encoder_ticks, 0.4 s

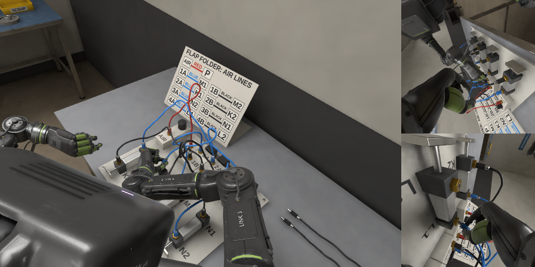R joints 73 -1 -109 85 5 -83 36, 545 63 78, 68 -55 -48, 63 78 0, 0, tips 15 36 124, 16 56 125, 6 45 62, -10 44 56, -22 42 51. L joints 34 62 -33 82 -41 73 18, 505 281 176, 71 -62 -34, 66 76 0, 11, tips 15 -28 124, 15 -66 125, 6 -43 74, -10 -40 66, -21 -39 60. Torso joints 461. Base. Camera -16 -129 826, 70 8 -71, 17 -98 6
2876,2032,809,3012,2107,1104,2462,0,15,36,124,16,56,125,6,45,62,-10,44,56,-22,42,51,2431,2748,1676,2977,1585,2879,2248,11,15,-28,124,15,-66,125,6,-43,74,-10,-40,66,-21,-39,60,461,0,0,2048

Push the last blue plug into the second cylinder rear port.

2856,2033,834,3014,2088,1096,2438,0,16,49,119,18,44,120,6,45,62,-10,44,56,-22,42,51,2430,2747,1675,2976,1585,2880,2247,11,15,-28,124,15,-65,125,6,-44,74,-10,-40,66,-21,-39,60,461,0,0,2048
